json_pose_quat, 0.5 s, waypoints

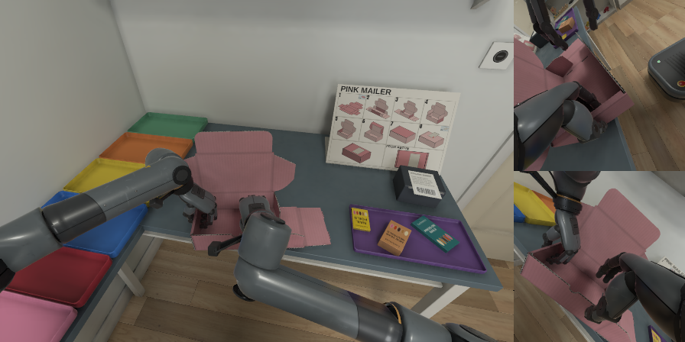R 497 86 895, 23 6 -97, 94 25 24, 60, tips 17 8 124, 27 85 124, 6 85 124, -16 85 121. L 540 248 814, -3 25 -97, -17 95 25, 4, tips 17 -36 122, 24 -57 122, 6 -57 121, -13 -57 120. Base. Head 9 41. Camera 130 12 1402, 74 11 -66, 15 -99 0
{"right": {"position": [0.497, 0.086, 0.895], "rotation": [0.075, 0.604, 0.788, 0.096], "gripper": 0.060, "thumb": [0.017, 0.008, 0.124], "index": [0.027, 0.085, 0.124], "middle": [0.006, 0.085, 0.124], "ring": [-0.016, 0.085, 0.121]}, "left": {"position": [0.540, 0.248, 0.814], "rotation": [0.006, 0.089, -0.988, -0.128], "gripper": 0.004, "thumb": [0.017, -0.036, 0.122], "index": [0.024, -0.057, 0.122], "middle": [0.006, -0.057, 0.121], "ring": [-0.013, -0.057, 0.120]}, "base": [0.000, 0.000, 0.000], "head": [0.150, 0.720]}

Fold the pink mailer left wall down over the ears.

{"right": {"position": [0.499, 0.087, 0.893], "rotation": [0.074, 0.604, 0.788, 0.095], "gripper": 0.043, "thumb": [0.072, 0.086, 0.086], "index": [0.033, 0.139, 0.100], "middle": [0.006, 0.142, 0.111], "ring": [-0.020, 0.131, 0.108]}, "left": {"position": [0.540, 0.249, 0.803], "rotation": [0.011, 0.089, -0.987, -0.130], "gripper": 0.000, "thumb": [0.021, -0.061, 0.111], "index": [0.024, -0.048, 0.119], "middle": [0.006, -0.055, 0.121], "ring": [-0.014, -0.055, 0.120]}, "head": [0.151, 0.720]}
